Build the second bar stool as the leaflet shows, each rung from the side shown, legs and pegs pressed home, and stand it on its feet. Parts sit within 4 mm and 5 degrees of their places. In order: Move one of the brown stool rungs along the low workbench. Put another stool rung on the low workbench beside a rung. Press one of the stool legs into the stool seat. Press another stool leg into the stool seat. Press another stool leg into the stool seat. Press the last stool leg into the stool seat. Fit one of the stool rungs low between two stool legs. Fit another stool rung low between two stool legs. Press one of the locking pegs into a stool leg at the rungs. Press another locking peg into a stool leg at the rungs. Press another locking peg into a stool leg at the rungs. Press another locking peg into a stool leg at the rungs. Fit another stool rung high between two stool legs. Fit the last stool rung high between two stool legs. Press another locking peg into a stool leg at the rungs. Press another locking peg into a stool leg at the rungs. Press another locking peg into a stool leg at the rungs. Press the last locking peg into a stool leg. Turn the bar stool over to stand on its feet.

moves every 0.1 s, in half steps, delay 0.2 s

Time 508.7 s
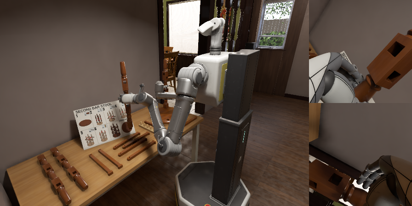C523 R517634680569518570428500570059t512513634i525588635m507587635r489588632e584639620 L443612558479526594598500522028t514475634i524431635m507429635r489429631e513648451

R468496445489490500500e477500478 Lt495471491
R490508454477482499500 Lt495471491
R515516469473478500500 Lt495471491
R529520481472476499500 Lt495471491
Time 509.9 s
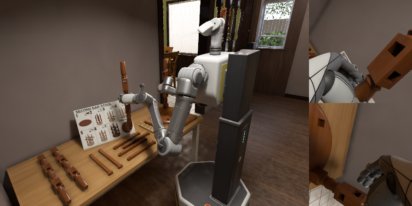C523 R521644663538554575407526528062t512512634i525590635m507590635r489591632e599648613 L443612558479526594598500522028t514475634i525431635m507429635r489429631e513648451

R534522487470478500500 Lt495471491
R534522487470478500500 Lt495471491
R534522487470476500500 Lt495471491
R539522489472476499500 Lt495471491
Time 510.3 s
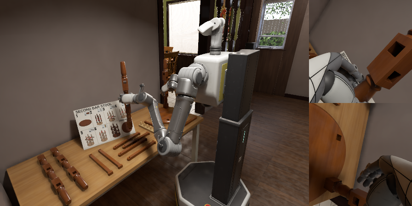C523 R528651660524570567405530503062t512512634i525590635m507590635r489591632e609650615 L443612558479526594598500522028t514475634i525431635m507429635r489429631e513648451

R543524487472476499500 Lt495471491
R543524485470478500500 Lt495471491
R550524483470478500500 Lt495471491
R556526484472476499500 L507496502500502500500t495471491
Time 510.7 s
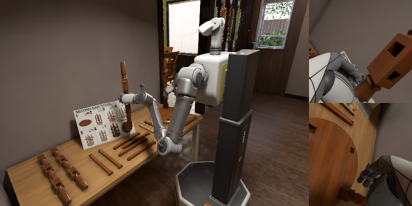C523 R536656656513583555406528480062t512512634i525590635m507590635r489591632e619651614 L443612558479526594598500522028t514475634i525431635m507429635r489429631e513648451

R557528485472476499500 L515498508500506500500t495471491
R559530484469478499500 L529498519500510500500t495471491
R563530485469478499500 L546498531500514500500t495471491
R567530487472476499500e554496496 L558498542500520500500t495471491e493500504
